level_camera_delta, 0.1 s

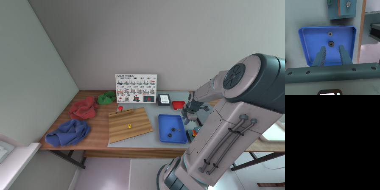R 304 591 383, 0 100 0, -2 0 -100, 34. Base. Head 0 42. Camera 1553, 0 67 74, 100 0 0

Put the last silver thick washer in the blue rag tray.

R549501489500500500500 B500500500
